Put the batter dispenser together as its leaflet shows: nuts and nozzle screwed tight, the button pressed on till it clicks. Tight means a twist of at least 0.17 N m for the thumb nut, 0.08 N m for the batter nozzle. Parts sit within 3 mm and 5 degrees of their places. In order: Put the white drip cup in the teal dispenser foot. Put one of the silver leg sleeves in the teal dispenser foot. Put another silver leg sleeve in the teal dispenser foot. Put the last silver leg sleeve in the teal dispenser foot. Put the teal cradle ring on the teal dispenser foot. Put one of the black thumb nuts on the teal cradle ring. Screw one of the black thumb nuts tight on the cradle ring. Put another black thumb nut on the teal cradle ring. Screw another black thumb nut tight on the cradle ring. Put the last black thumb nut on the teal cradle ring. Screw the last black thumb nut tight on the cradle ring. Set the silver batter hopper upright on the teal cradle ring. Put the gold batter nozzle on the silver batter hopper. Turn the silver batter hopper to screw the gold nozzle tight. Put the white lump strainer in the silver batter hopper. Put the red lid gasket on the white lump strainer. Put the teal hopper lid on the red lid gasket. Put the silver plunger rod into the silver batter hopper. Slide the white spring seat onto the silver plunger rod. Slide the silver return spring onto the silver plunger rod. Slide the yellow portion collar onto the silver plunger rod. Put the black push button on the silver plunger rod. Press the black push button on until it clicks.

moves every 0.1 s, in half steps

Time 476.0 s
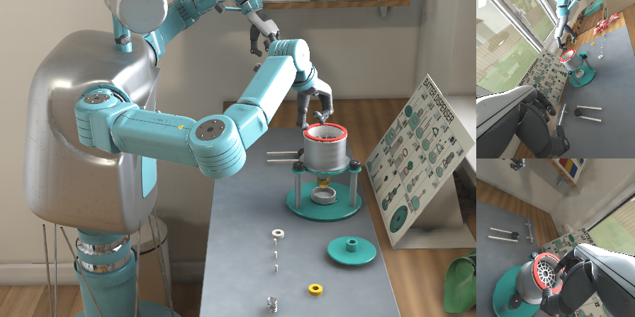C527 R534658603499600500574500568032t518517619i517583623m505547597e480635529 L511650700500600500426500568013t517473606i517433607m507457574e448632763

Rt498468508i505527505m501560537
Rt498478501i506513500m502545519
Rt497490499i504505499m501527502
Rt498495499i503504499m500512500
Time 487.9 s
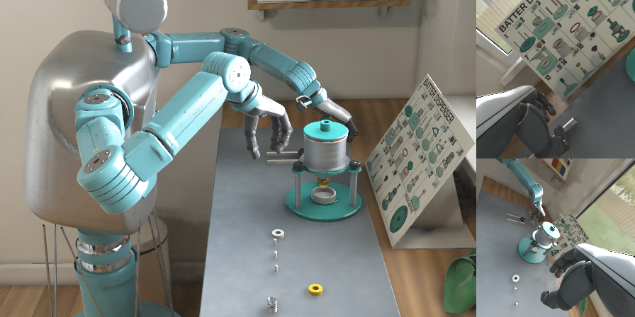C527 R504650555500600500579500561037t515521624i523573626m507573625e436635499 L558704671500600500400500504013t517473606i517433607m507457574e488648730

hold
L500498500500500500500
hold
hold
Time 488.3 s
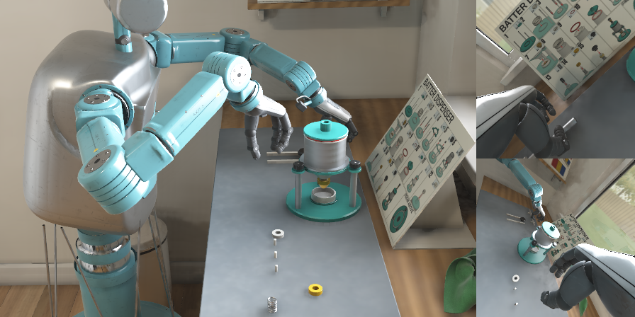C527 R504650555500600500579500561037t515521624i523573626m507573625e437635499 L558704671500600500400500503013t517473606i517433607m507457574e488648730

L500518500
L500534500
L502540499
L503534501
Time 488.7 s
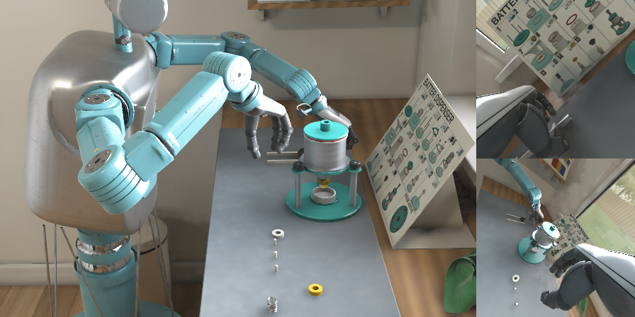C527 R504650555500600500579500561037t515521624i523573626m507573625e437635499 L559710671500600500400500503013t517473606i517433607m507457574e488651729

L500530500
L500526500e501506497
L500516500
hold
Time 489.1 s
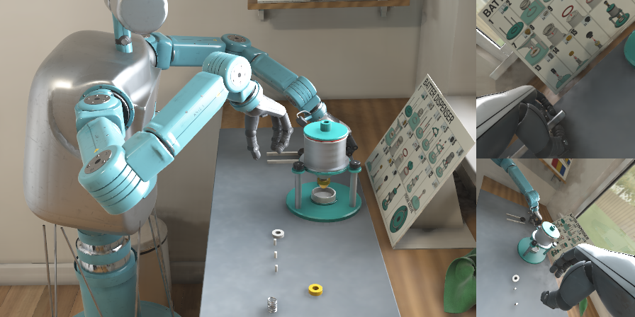C527 R504650555500600500579500561037t515521624i523573626m507573625e437635499 L559715671500600500400500503013t517473606i517433607m507457574e488653728

hold
Lt500498500i500502500
Lt500495500i500505500
hold
Li501505500
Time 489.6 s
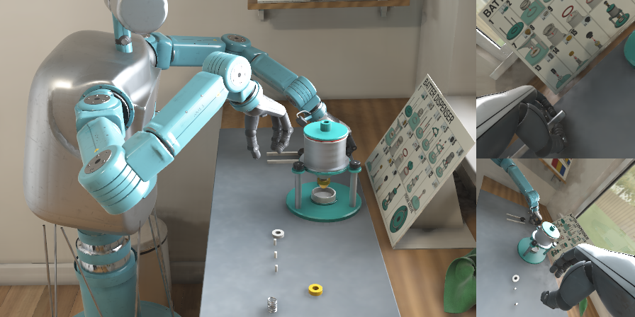C527 R504650555500600500579500561037t515521624i523573626m507573625e437635499 L559715671500600500400500503007t517469606i518438608m507457574e488653728

Li501505500
Lt500499500
Lt500498500i500505500
Lt500497500i500505500
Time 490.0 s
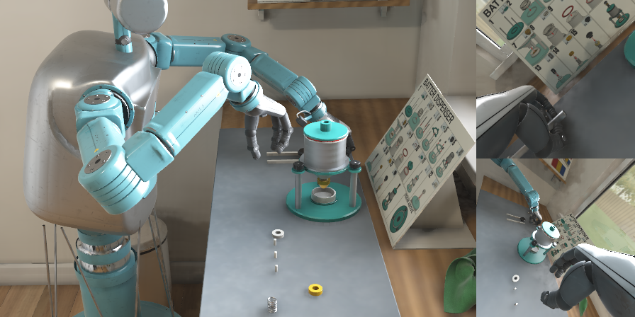C527 R504650555500600500579500561037t515521624i523573626m507573625e437635499 L559715671500600500400500503002t517467606i518443608m507457574e488653728

Li499500500
Lt501499499i500501499m500500499
Lt501497498i501503497m500500497
hold
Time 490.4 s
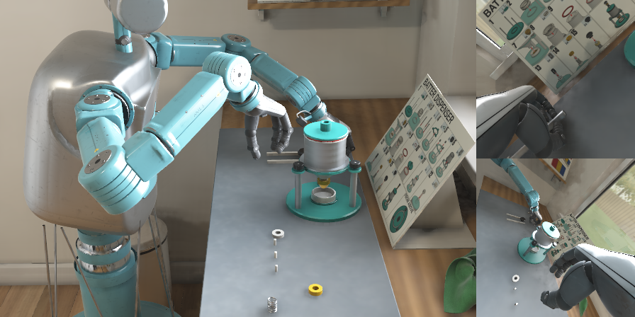C527 R504650555500600500579500561037t515521624i523573626m507573625e437635499 L559715671500600500400500503001t518466606i519443607m507457573e488653728

Lt501496498i501505498m500500497
Lt500497499m500500497
Lm500500497
L500498500497500499500m500500497
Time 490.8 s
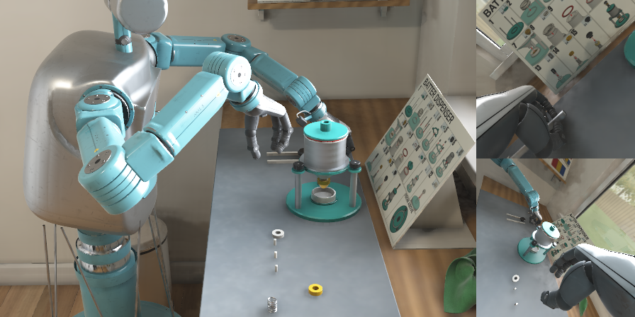C527 R504650555500600500579500561037t515521624i523573626m507573625e437635499 L559715671500600500400500503001t518466606i519444608m507457569e488653728

L500486500488500499500m500500497
L499474503480500501500
L499466507471500501500m500500497
L500460509467500502500
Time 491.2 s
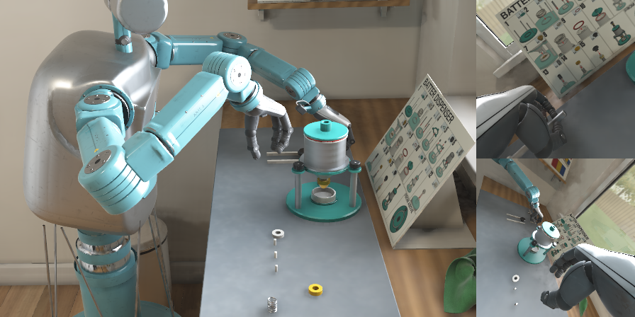C527 R504650555500600500579500561037t515521624i523573626m507573625e437635499 L559709671499599484400500503001t518466606i519444608m507456566e486652733

L499454512465500502500
L498448514463502503500m500499498
L500448521463502503500
L502450526463500503500
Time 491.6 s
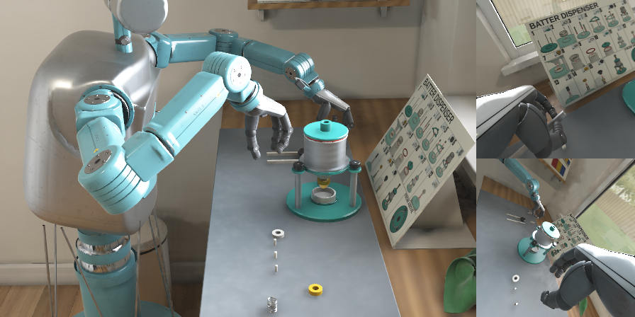C527 R504650555500600500579500561037t515521624i523573626m507573625e437635499 L558698674497591459400499504001t517466606i519444608m507456563e480651741

L502450530463500503500
L502450533462502504500
L502452538462502504500
L503454539463502503500
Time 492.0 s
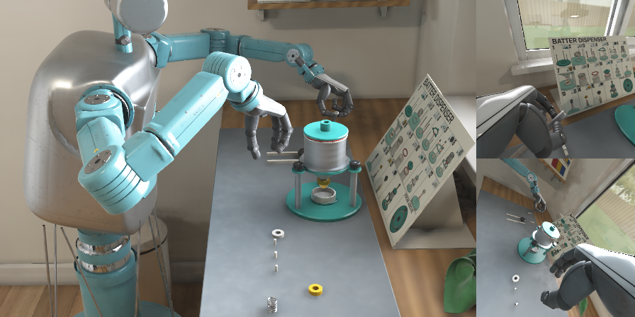C527 R504650555500600500579500561037t515521624i523573626m507573625e437635499 L559687680494576436400497506001t517466606i519444608m507455563e474651747

L502458542462502502500
L502460546462502502500
L501464549461502503500
L502466551462502504500
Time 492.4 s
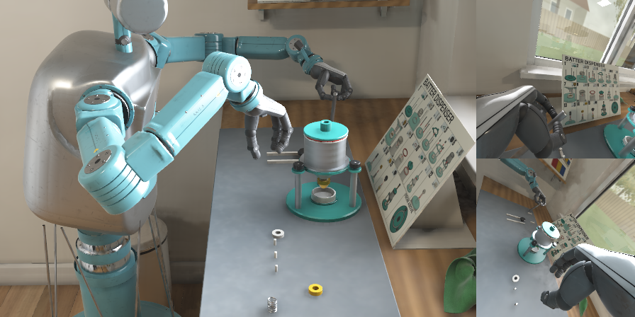C527 R504650555500600500579500561037t515521624i523573626m507573625e437635499 L559678690492556417400498508001t517466606i519444608m507455563e469655750

L502470551463502503500e492514502
L502474551462502502500
L501478554462502502500
L501484554462502502500
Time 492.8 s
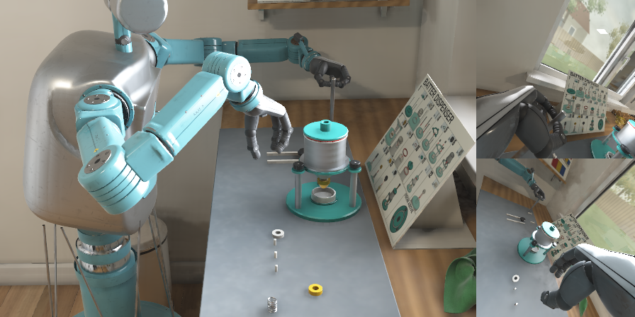C527 R504650555500600500579500561037t515521624i523573626m507573625e437635499 L559671701490531406400499510001t517466606i519444608m507455563e468659750

L504486554462502502500e515532476
L504490554462504502500e523534466
L503496553465504502500e531524461
L504498546470502502500e532512463
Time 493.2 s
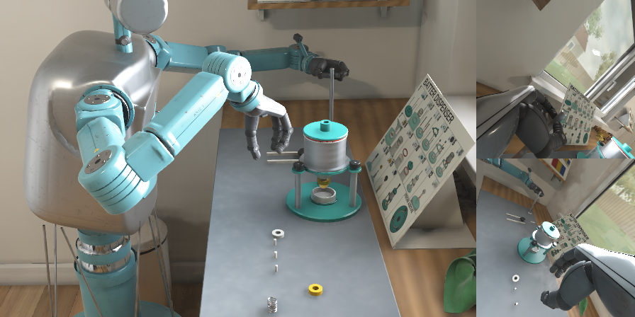C527 R504650555500600500579500561037t515521624i523573626m507573625e437635499 L560669712488505401401500512001t517466606i519444608m507455563e472665744

L501490527480502501500e522502477
L499482507e505498493
L500476500e496496502
L500478500e495498503
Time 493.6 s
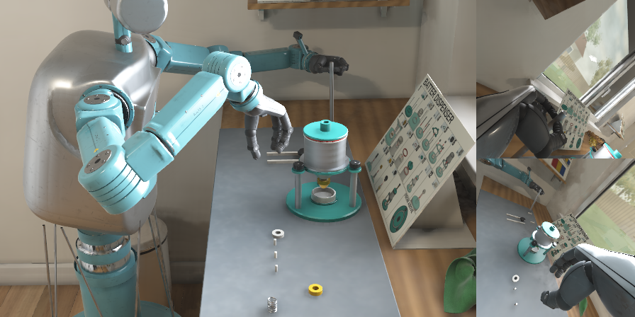C527 R504650555500600500579500561037t515521624i523573626m507573625e437635499 L560665714488499401401500512001t517466606i519444608m507455563e475665741

L500488500e496500502
Le498502501
hold
hold
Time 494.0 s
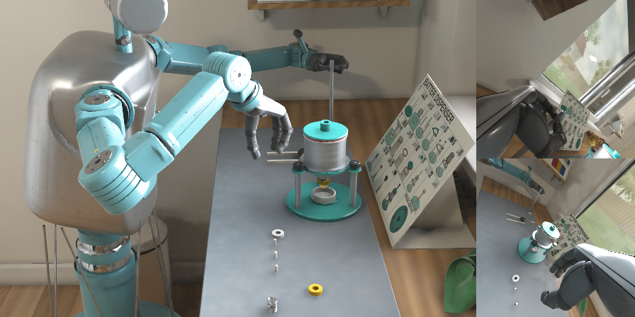C527 R504650555500600500579500561037t515521624i523573626m507573625e437635499 L560664714488500401401500512001t517466606i519444608m507455563e474665741

L496490475500502500500
L491482448501504502500
L487476428503508501500
L487474419500508500500
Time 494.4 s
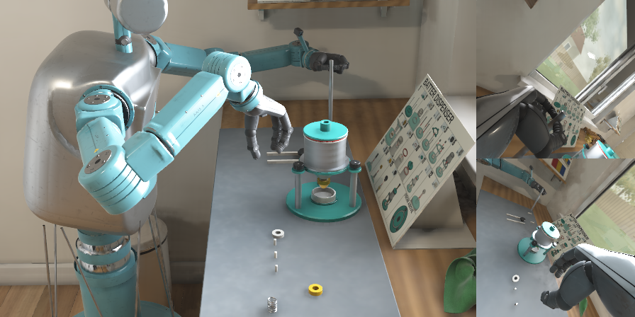C527 R504650555500600500579500561037t515521624i523573626m507573625e437635499 L558660703484501401401500516001t517466606i519444608m507455563e471668743

L488472413500508500500
L489470415500508500500
L489464418500510500500
L487460419501510502500e511490494
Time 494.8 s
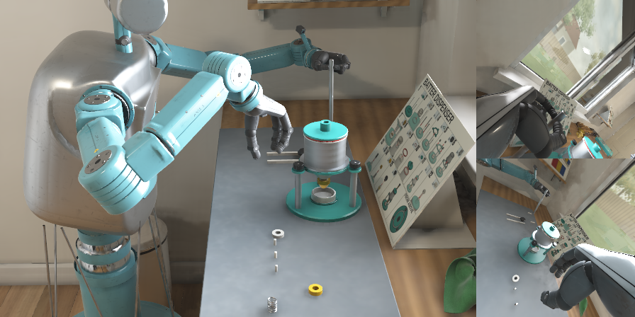C527 R504650555500600500579500561037t515521624i523573626m507573625e437635499 L555653685477500403403499523001t517466606i519444608m507455563e472669742

L486452422501508502500e513484495
L486446426500508500500e516482492
L486444430500508500500
L489442436500508500500
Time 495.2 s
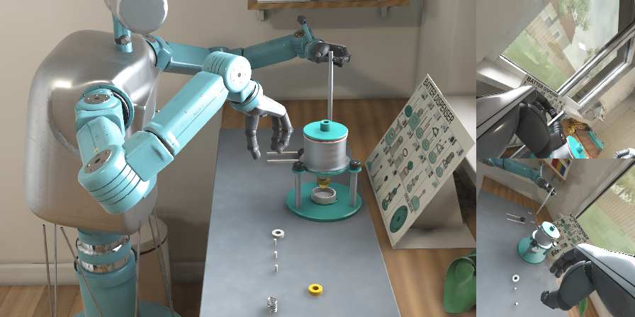C527 R504650555500600500579500561037t515521624i523573626m507573625e437635499 L552642669471501404404499529001t517466606i519444608m507455563e475666740

L490440438500508500500
L488438439500508500500
L490438438503508501500
L490438438503508501500
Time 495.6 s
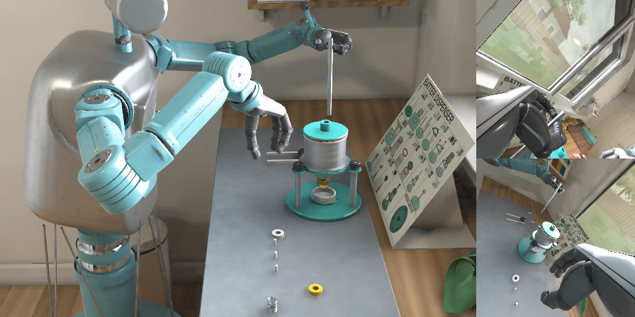C527 R504650555500600500579500561037t515521624i523573626m507573625e437635499 L549629656465502406406498535001t517466606i519444608m507455563e481660736

L491434439500508500500
L491434439500508500500
L492436437500508500500e530456466
L489444431500508500500
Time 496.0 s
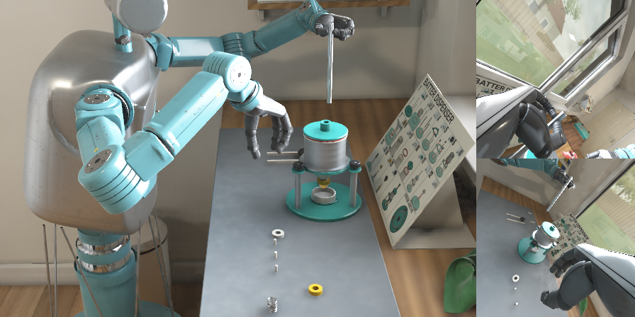C527 R504650555500600500579500561037t515521624i523573626m507573625e437635499 L547615643459502409409498541001t517466606i519444608m507455563e488652729

L487456423500506500500
L485470415501504502500
L486482413501504502500
L486492413500504500500
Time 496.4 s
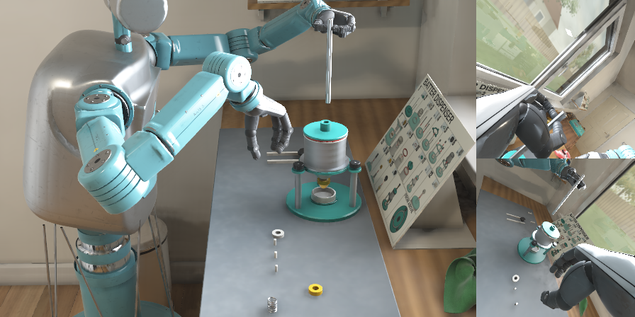C527 R504650555500600500579500561037t515521624i523573626m507573625e437635499 L544610625456502410410497544001t517466606i519444608m507455563e493646719

L487498414
L486500417500502500500e514488459
L487508437
L493516461
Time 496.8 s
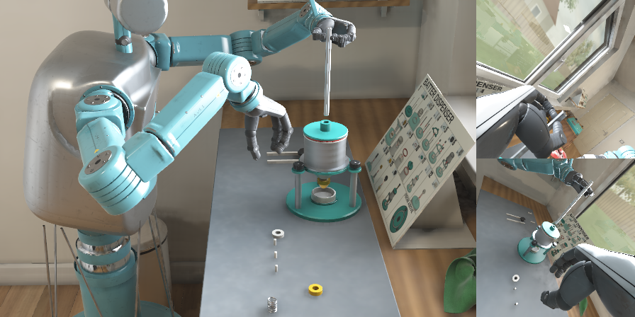C527 R504650555500600500579500561037t515521624i523573626m507573625e437635499 L541611610454502411411497546001t517466606i519444608m507455563e497645710

R500498500 L498512483
hold
hold
L500500500
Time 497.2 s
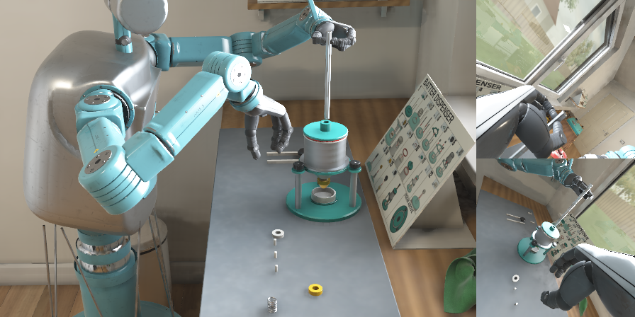C527 R504650555500600500579500561037t515521624i523573626m507573625e437635499 L541612608454502411411497546001t517466606i519444608m507455563e497645709

L497500499
L495502494
L493506490
hold
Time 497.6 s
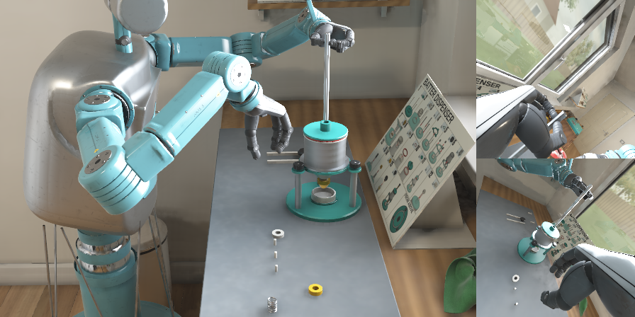C527 R504650555500600500579500561037t515521624i523573626m507573625e437635499 L540613607454502411411497546001t517466606i519444608m507455563e497646709

hold
hold
L504498507
L507496512
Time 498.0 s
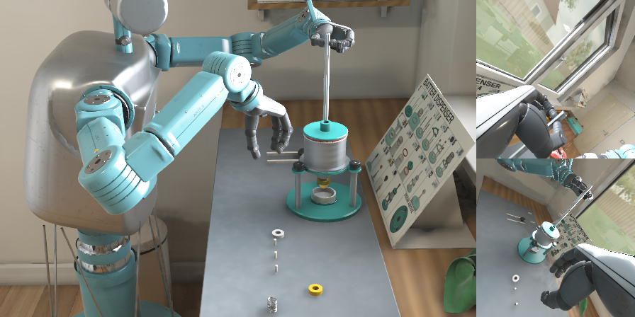C527 R504650555500600500579500561037t515521624i523573626m507573625e437635499 L540612608454502411411497546001t517466606i519444608m507455563e497646709

L506498511
hold
hold
hold
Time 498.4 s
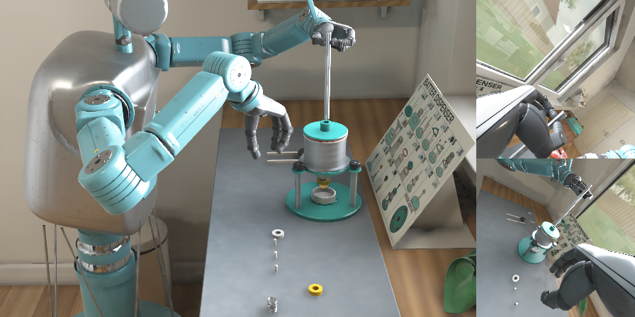C527 R504650555500600500579500561037t515521624i523573626m507573625e437635499 L541612609454502411411497546001t517466606i519444608m507455563e497646709

L501500497497500504500
L501502493494500505500
L501506493
L499508498496500502500
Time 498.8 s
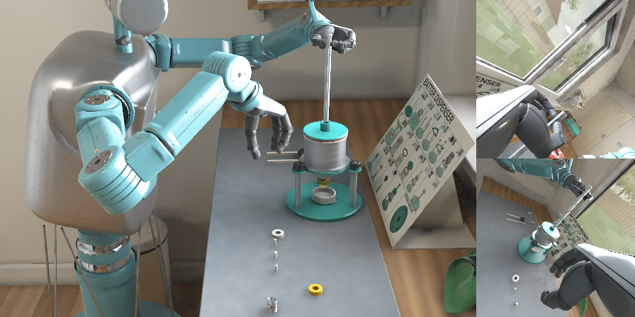C527 R504650555500600500579500561037t515521624i523573626m507573625e437635499 L541613608454498411411496546001t517466606i519444608m507455563e497647708

L498510501
L500510500
L500506500
L500502500
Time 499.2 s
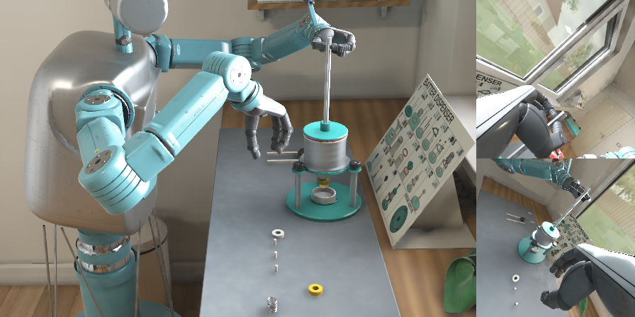C527 R504650555500600500579500561037t515521624i523573626m507573625e437635499 L541615608454497411411496546001t517466606i519444608m507455563e496649709

hold
hold
L500510500
L500524500
L500538500
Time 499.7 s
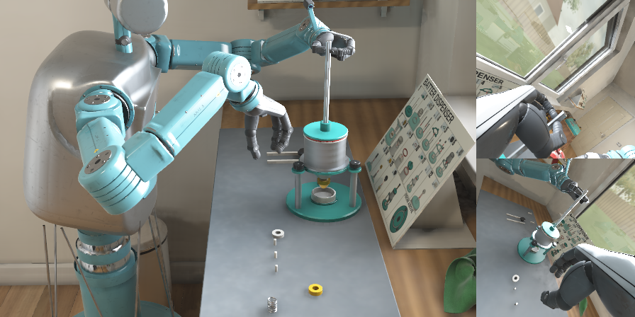C527 R504650555500600500579500561037t515521624i523573626m507573625e437635499 L541618608454497411411496546001t517466606i519444608m507455563e496651709

L498546501
L501552502
L501556502
L500558500e490530503
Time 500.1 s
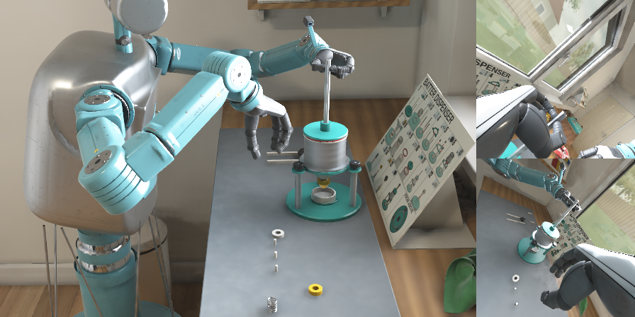C527 R504650555500600500579500561037t515521624i523573626m507573625e437635499 L541629608454497411411496546001t517466606i519444608m507455563e494658709

L500558500
L501558502
L503560501
L502558499
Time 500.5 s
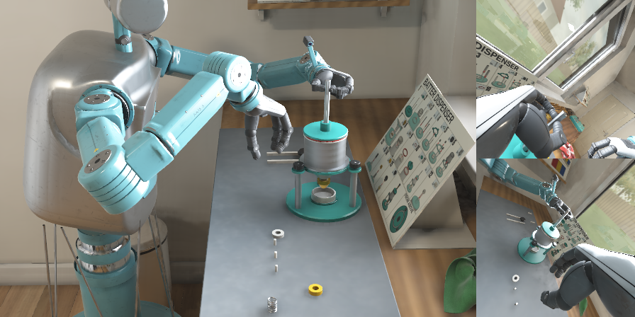C527 R504650555500600500579500561037t515521624i523573626m507573625e437635499 L541642608454497411411496546001t517466606i519444608m507455563e492665709

L499552498
L497540499
L498530501
L500524500
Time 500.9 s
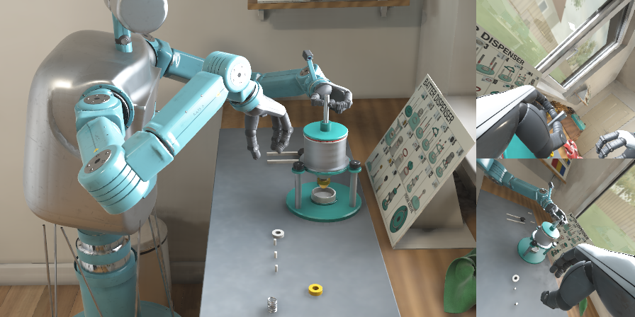C527 R504650555500600500579500561037t515521624i523573626m507573625e437635499 L541650608454497411411496546001t517466606i519444608m507455563e490671709

L500520500
L500512500
hold
hold
Li500503499
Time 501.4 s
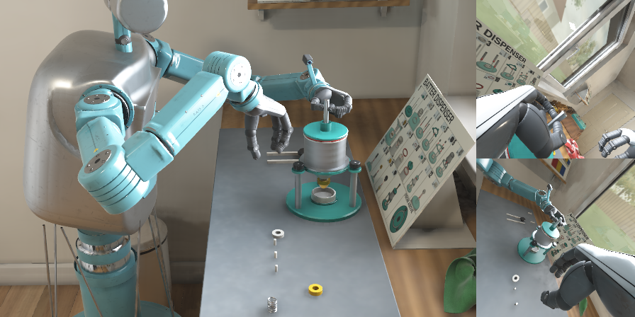C527 R504650555500600500579500561037t515521624i523573626m507573625e437635499 L541652608454497411411496546001t517466606i519444608m507455563e489673708

Lt500499500i500501500
Lt500501500i500499500
Lt500502500
Lt500502499i500498499
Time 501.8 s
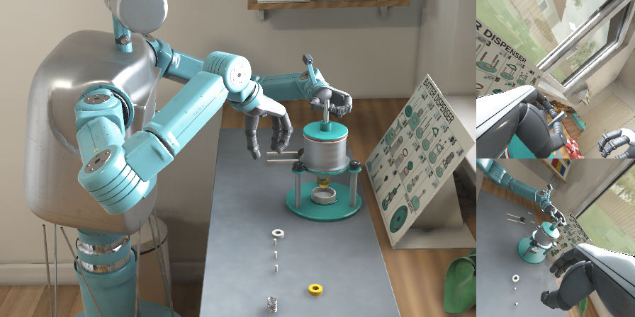C527 R504650555500600500579500561037t515521624i523573626m507573625e437635499 L541652608454497411411496546003t517467606i518442608m507455563e489673708

Lt500503500i500498500
Lt500506501i499493499m500500502
Lt500508500i499489500m500501506
Lt500506500m500502507
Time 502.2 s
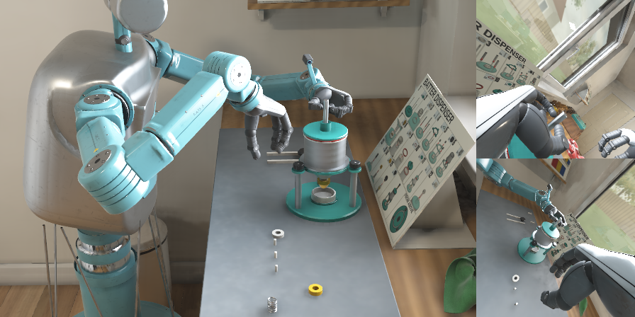C527 R504650555500600500579500561037t515521624i523573626m507573625e437635499 L541652608454497411411496546012t517473607i518436607m507456565e489673708

Li499494500m499501507
Lm499500505
hold
L502498504m500499502
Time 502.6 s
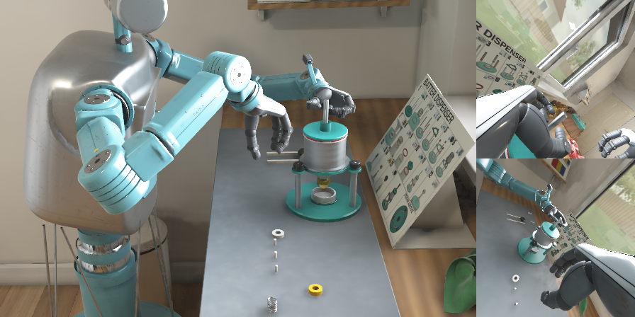C527 R504650555500600500579500561037t515521624i523573626m507573625e437635499 L541652608454497411411496546018t517476606i517430607m506457573e489673708

L511486521
L520470539502502499500t500502500i500499500
L520446537510504493500
L508428519518506486500t500503500i500498500e526426516
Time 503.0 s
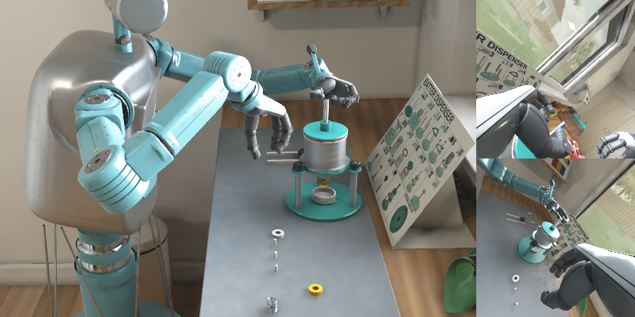C527 R504650555500600500579500561037t515521624i523573626m507573625e437635499 L544646614453501412412497547020t517477606i517429607m506456574e491668710

L482436482524506481500
L458460450529508478500t499502500i499498500
L440478430531508477500
L434488422530508475500
